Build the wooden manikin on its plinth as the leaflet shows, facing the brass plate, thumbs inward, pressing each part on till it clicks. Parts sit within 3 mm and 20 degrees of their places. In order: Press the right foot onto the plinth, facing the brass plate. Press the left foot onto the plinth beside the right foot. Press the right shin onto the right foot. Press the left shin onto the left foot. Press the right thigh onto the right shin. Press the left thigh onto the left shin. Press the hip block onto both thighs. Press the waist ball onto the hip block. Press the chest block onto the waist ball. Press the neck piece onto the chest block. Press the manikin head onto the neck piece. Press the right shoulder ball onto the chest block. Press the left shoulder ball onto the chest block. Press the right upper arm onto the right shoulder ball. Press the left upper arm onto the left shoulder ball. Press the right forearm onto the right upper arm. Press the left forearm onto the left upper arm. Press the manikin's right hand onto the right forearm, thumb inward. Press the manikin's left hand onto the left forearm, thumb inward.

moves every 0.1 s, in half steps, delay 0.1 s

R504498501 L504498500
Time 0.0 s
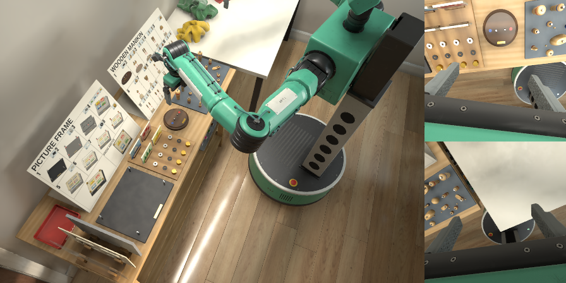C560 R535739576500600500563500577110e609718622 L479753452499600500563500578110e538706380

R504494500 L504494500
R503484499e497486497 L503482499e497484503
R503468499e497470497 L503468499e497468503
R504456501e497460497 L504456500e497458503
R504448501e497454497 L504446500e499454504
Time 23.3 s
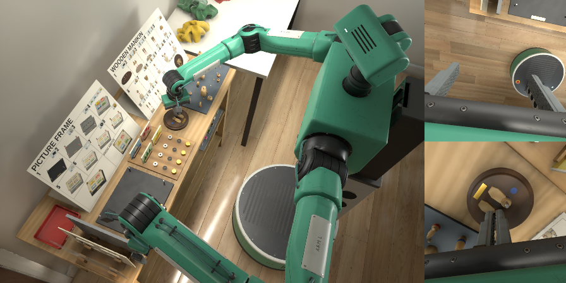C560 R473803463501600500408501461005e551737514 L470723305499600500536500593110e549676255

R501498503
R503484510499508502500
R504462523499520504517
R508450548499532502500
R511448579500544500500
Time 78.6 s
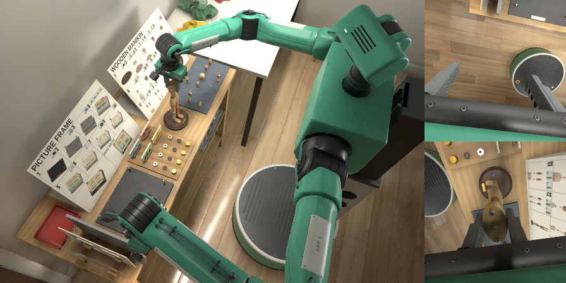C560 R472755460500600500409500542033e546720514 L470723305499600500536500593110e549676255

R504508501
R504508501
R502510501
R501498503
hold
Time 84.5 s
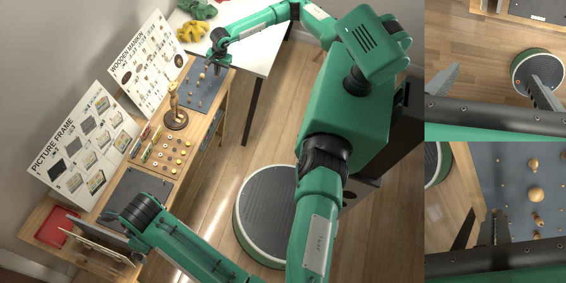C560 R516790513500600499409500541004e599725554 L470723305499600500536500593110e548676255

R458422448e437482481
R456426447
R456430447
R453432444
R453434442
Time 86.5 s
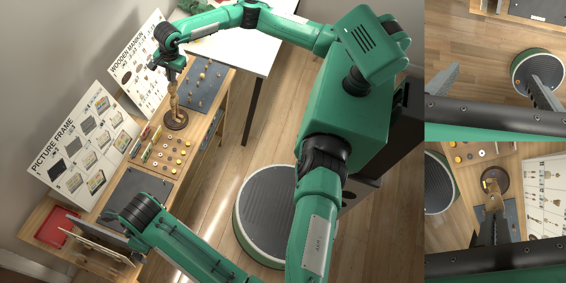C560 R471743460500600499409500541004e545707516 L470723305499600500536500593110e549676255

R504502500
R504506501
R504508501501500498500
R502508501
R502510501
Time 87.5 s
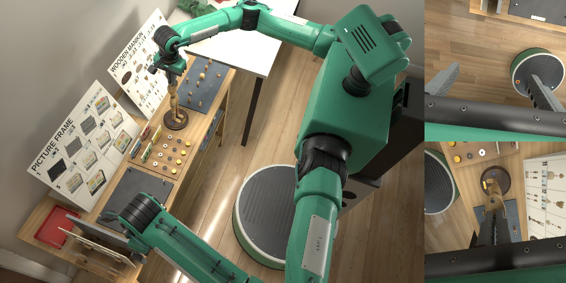C560 R471747460500600500409500541004e545709516 L470723305499600500536500593110e549676255

R501498503
R501498503
hold
hold
hold
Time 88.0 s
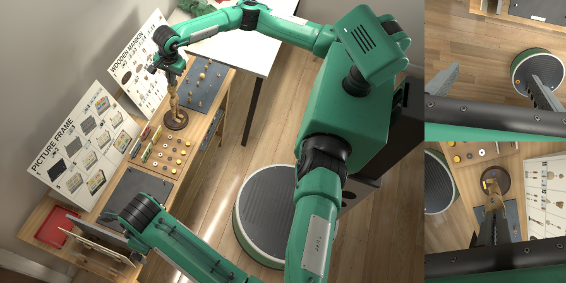C560 R471747460501600500409501541004e545709515 L470723305500600500536500593110e549676255

hold
R504498501500500500514
R504498501500500500509
hold
hold
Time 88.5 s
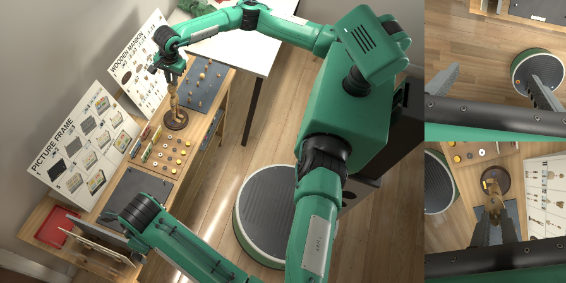C560 R471747460501600500409501541013e545709516 L470723305499600500536500593110e549676255

R504494506499500502500
R509484516
R519492535499500502527
R531516561
R539540579
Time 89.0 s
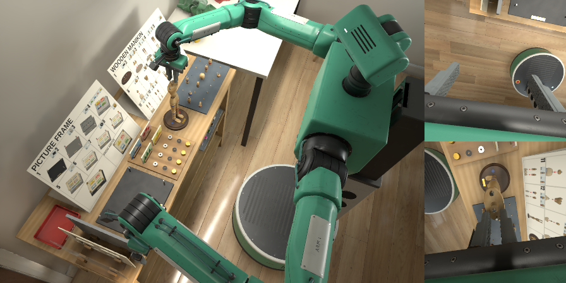C560 R474746465499600500409500541036e550710522 L470723305499600500536500593110e549676255

R541552584
R542560582
R539562579
R539562579
R540564577
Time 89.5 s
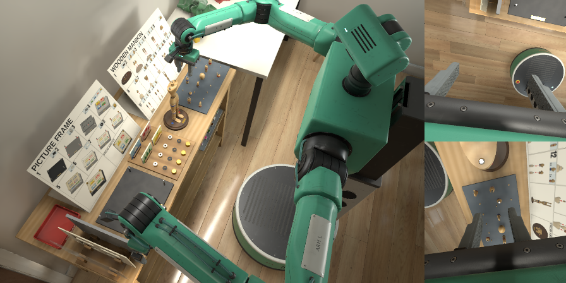C560 R484762488499600500409499541040e566718538 L470723305499600500536500593110e549676255

R540566577
R536568575
R536570575
R535572573
R532574568
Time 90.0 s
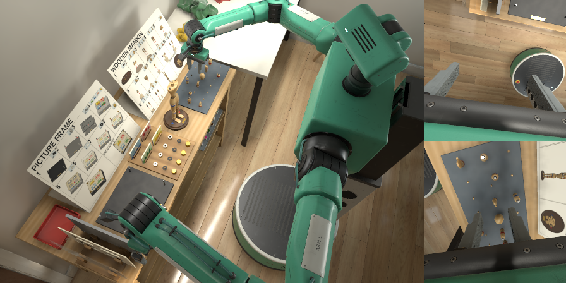C560 R493779507499600500409500541040e579724545 L470723305499600500536500593110e549676255

R531574561
R524564545
R514550525
R508530512
R505510504500500500500
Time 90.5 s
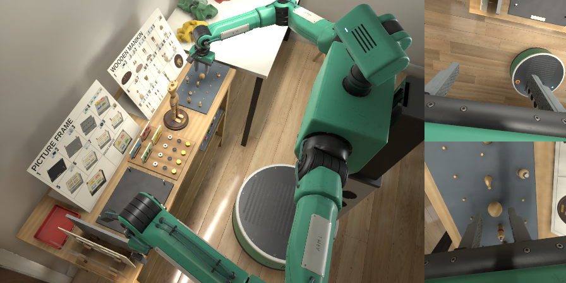C560 R499798521499600500409500541040e589730549 L470723305499600500536500593110e549676255

hold
R502498501
hold
R502508501
R503524499
R503534499
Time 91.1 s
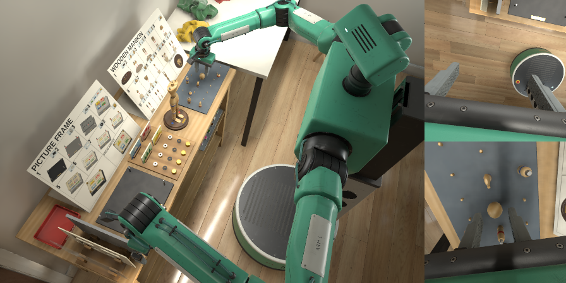C560 R500801521500600500409500541040e589732548 L470723305499600500536500593110e549676255

R502532501
R502520501
R503510499
hold
hold
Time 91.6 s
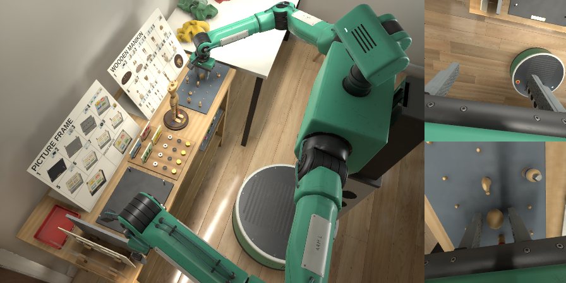C560 R500808521500600500409500541040e589734547 L470723305499600500536500593110e549676255

R502498501499500502460
hold
hold
hold
hold
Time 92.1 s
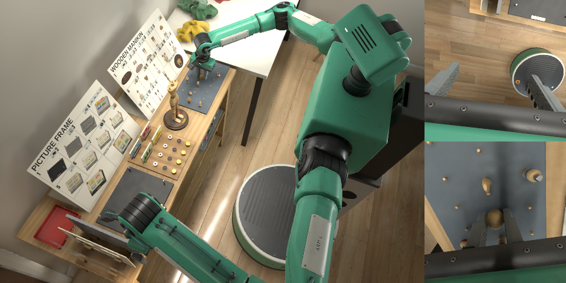C560 R500808521499600499409499541025e589734547 L470723305499600500536500593110e549676255

hold
R501474496501500498500
R498446489
R488426470501500498500
R479414454e464468493
R474412443e456466488
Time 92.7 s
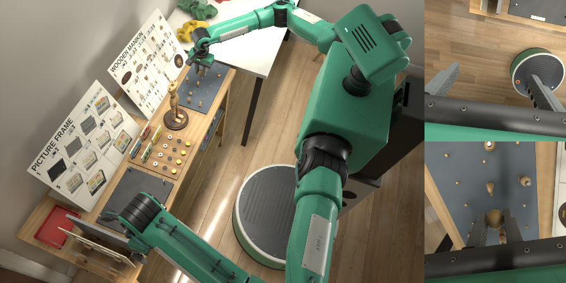C560 R498795516500600500409500541025e587731547 L470723305499600500536500593110e549676255

R473414441
R474418439
R474418439
R473420436
R471420436
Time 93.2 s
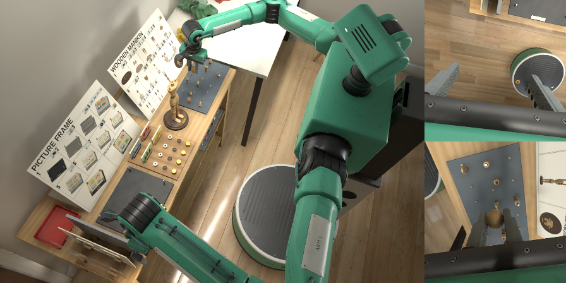C560 R489770497500600500409500541025e572721541 L470723305499600500536500593110e549676255

R469424435
R470426433
R470426431
R468424431
R468428426
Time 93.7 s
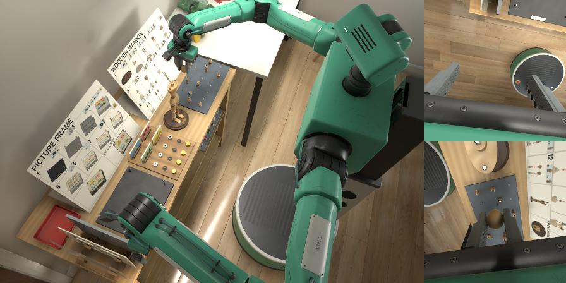C560 R480751480501600500409501541025e559714532 L470723305499600500536500593110e549676255

R468436426e448446444
R470452433e456442447 Le497500501
R475470441e461462449
R484496462e477492466
R494516483
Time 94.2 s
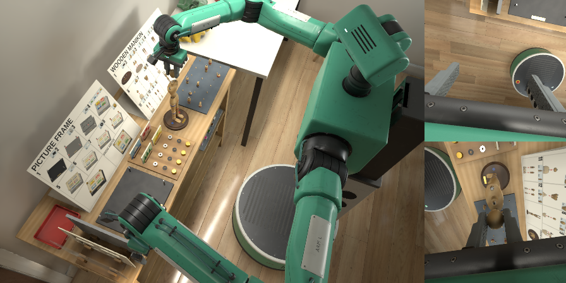C560 R472739461501600500409501541025e545701516 L470723305499600500536500593110e549676255

R500516496
hold
hold
hold
hold
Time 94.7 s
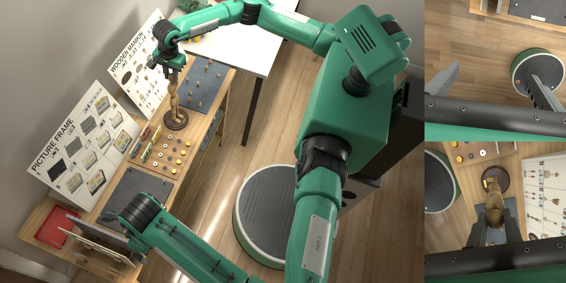C560 R471741460501600500409501541025e545702516 L470723305499600500536500593110e549676255

R504502501
R504504501499500502500
R504506501
R504508501
R504510501
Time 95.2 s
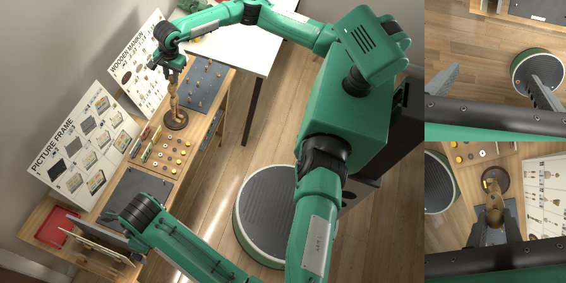C560 R471742460500600499409500541025e545703516 L470723305499600500536500593110e549676255

R502508501
R502508501
R504508501
R504510501
hold
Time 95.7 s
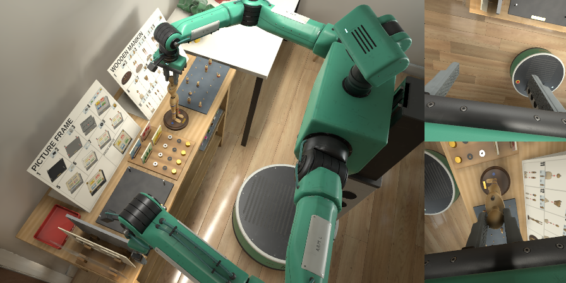C560 R471744460499600500409500541025e545704517 L470723305499600500536500593110e549676255

R501498503
hold
hold
hold
hold
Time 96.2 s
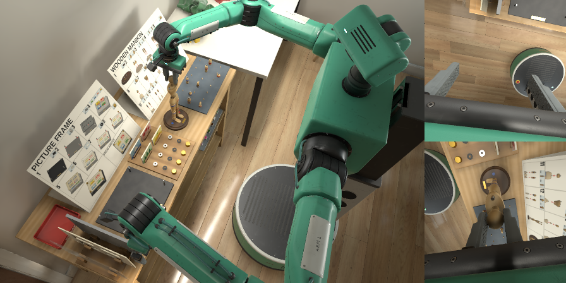C560 R471744460500600499409500541025e545704517 L470723305499600500536500593110e549676255

hold
R504500501500500500514
R504500501500500500510
hold
hold
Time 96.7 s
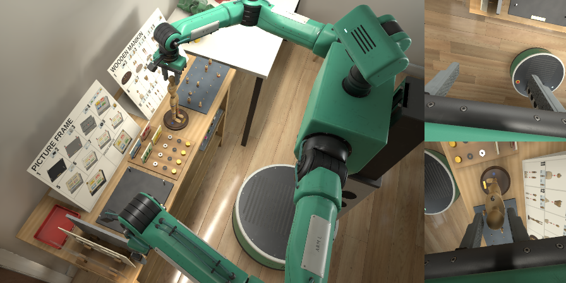C560 R471744460500600500409500541035e545704517 L470723305499600500536500593110e549676255

R502486501
R502464501
R504450506501500503500
R509452516
R517474534500500500477
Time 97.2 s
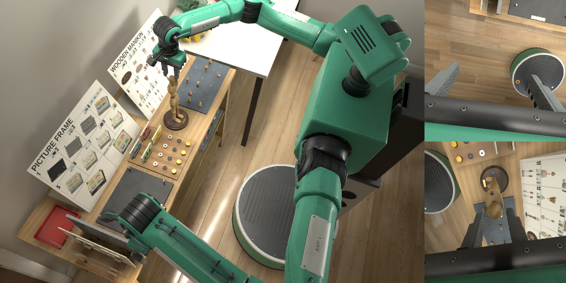C560 R471737461499600500409499541035e545701517 L470723305499600500536500593110e549676255

R524510556
R530542569
R532562569
R530572562
R527580559
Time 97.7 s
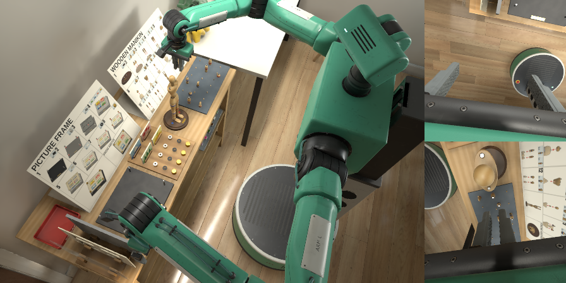C560 R478745477499600500409499541012e554704528 L470723305499600500536500593110e549676255

R525584554
R522586549
R522590544
R519592539
R516594532
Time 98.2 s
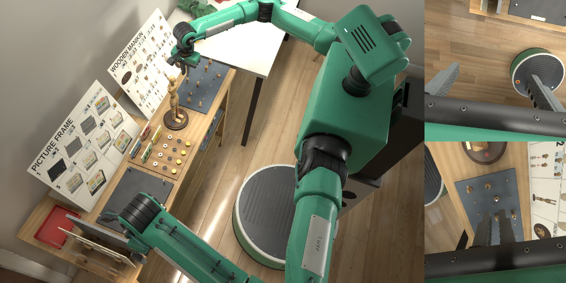C560 R484772491499600500409499541012e566718538 L470723305499600500536500593110e549677255

R512596526
R510596519
R507592511
R505578504
R504556501
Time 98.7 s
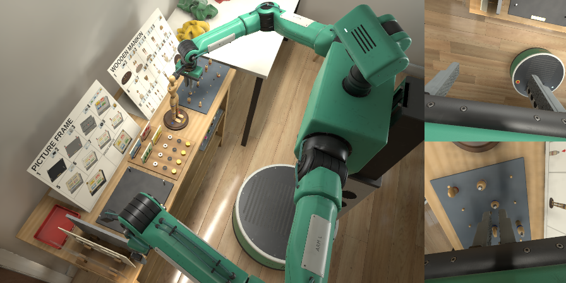C560 R486796496500600500409500541012e569728537 L470723305499600500536500593110e549677255

R502532501
R502512501
hold
hold
hold
R502506501
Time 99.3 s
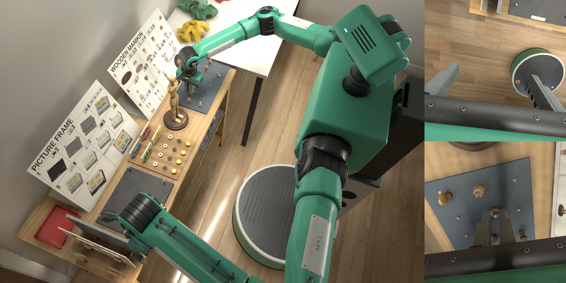C560 R486803496499600500409499541012e570732536 L470723305499600500536500593110e549677255

R504514500
R504516500
R502510501
R502506501
hold
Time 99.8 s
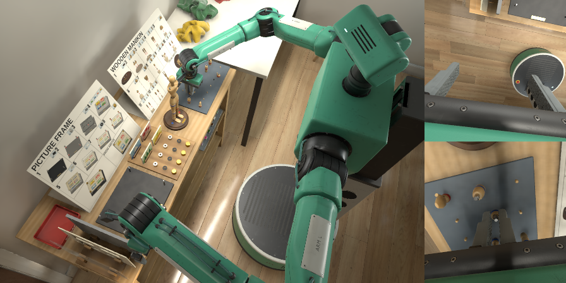C560 R486806495499600500409499541012e570734535 L470723305499600500536500593110e549677255

R502500501
R502498501498500499488
hold
R502498501500500500500
hold
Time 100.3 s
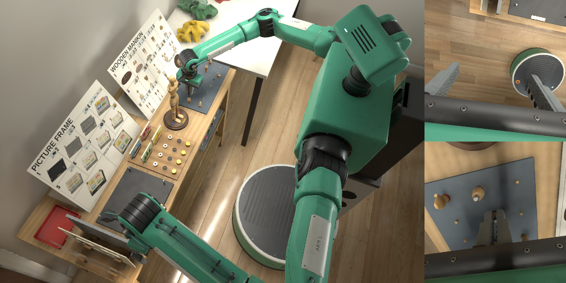C560 R486806495500600500409500541006e570734535 L470723305499600500536500593110e549677255

hold
hold
R501474498
R500446494
R497422486
R492410476e477458498
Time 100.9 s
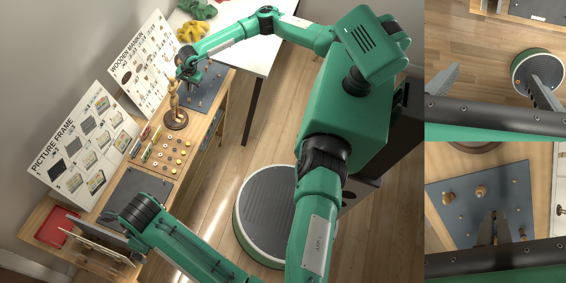C560 R485796494499600500409499541006e569730536 L470723305499600500536500593110e549677255

R488402470
R487402467
R487404465
R488404463
R486404463
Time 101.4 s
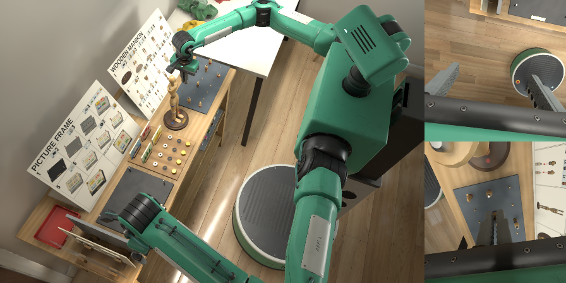C560 R481772485499600500409500541006e563720535 L470723305499600500536500593110e549677255

R484406462
R485406460
R486406458
R484408458
R482410457
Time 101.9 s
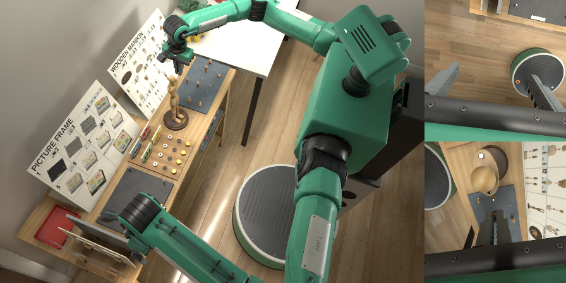C560 R476743472500600500409500541006e552705526 L470723305499600500536500593110e549677255

R481410452e466434455
R481416448e467420451
R480430445500500500500e474420450
R480454450e476444450
R483496460
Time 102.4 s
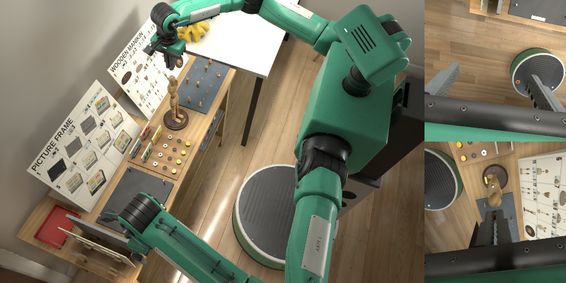C560 R471724459500600500409500541006e545689516 L470723305499600500536500593110e549676255

R490536471
R495566485
R500580494
R504566500
R504544501
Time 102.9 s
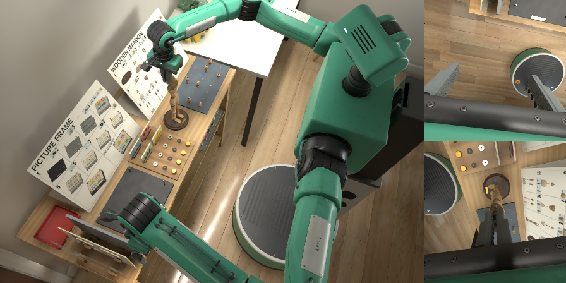C560 R468738453500600500409500541006e542693511 L470723305499600500536500593110e549676255

R504522500
hold
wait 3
R503498503
R504498506
R506500507
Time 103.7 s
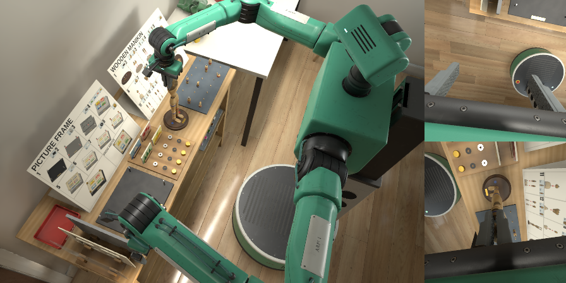C560 R468743453500600500409500541006e542696512 L470723305499600500536500593110e549676255

R504502506
R503502503
R504504501
R504506501
R502506501
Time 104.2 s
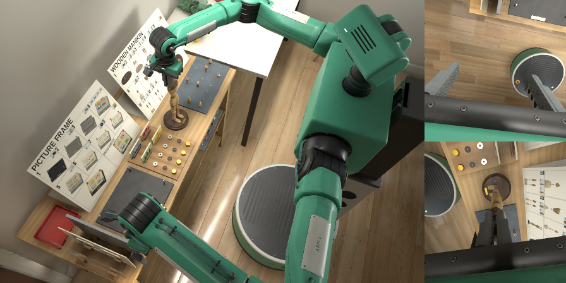C560 R468744454500600500409500541006e542697512 L470723305499600500536500593110e549676255

R502508501
R504508501
R504506501
R504506501
R504506501
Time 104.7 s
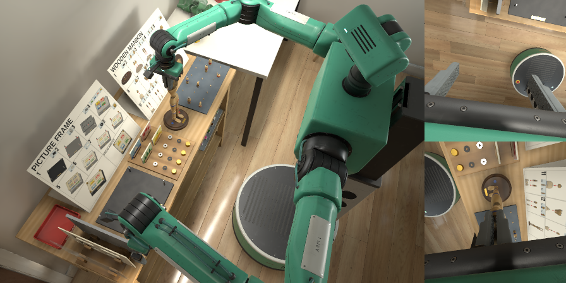C560 R468746454500600500409500541006e542698512 L470723305499600500536500593110e549676255

R504508501
hold
R501498503
hold
hold
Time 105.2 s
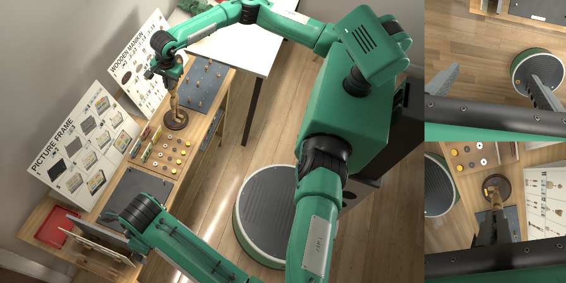C560 R468746454500600500409500541006e542698512 L470723305499600500536500593110e548676255

hold
hold
hold
R504500501502500501515
R504500501502500501509
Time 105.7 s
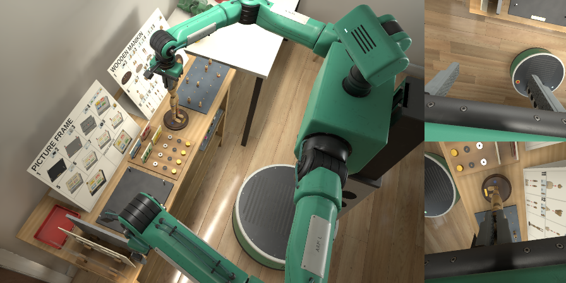C560 R468746454500600499409500541006e542698512 L470723305499600500536500593110e549676255

hold
hold
hold
R502482501
R501458503
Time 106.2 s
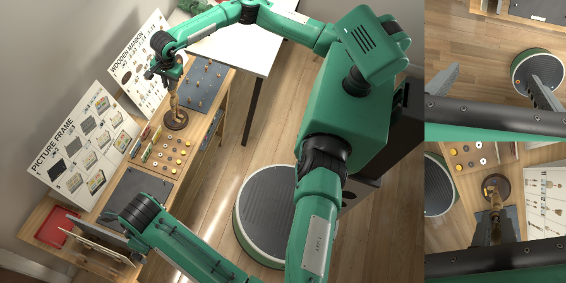C560 R468747454500600500409500541015e542697512 L470723305499600500536500593110e549676255

R506442507
R512436513502500501497
R526454533502500501507
R545484557500500500500
R554512573
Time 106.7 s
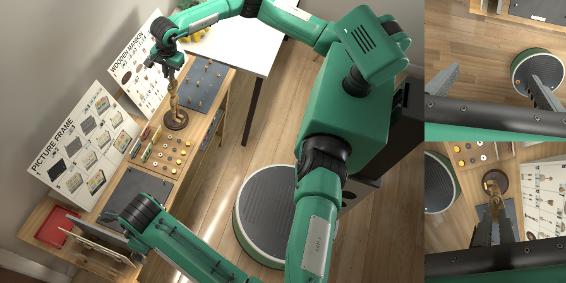C560 R472734459499600501409499541012e547691519 L470723305499600500536500593110e549676255

R558532579
R557542575
R556548572
R554552572
R554556572
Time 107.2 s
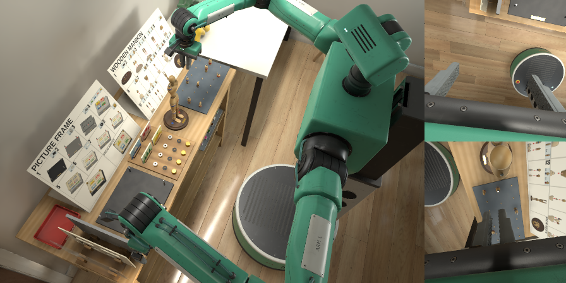C560 R487744480499600501409498541012e564699538 L470723305499600500536500593110e549677255

R551556568
R550558566
R550560566
R550562566
R549562563
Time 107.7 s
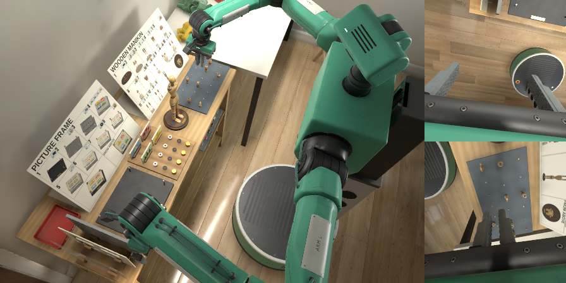C560 R500761499499600501409499541012e582707550 L470723305499600500536500593110e549677255

R548564565
R547566562498500499500
R546570560e556516521
R545572557
R541572556
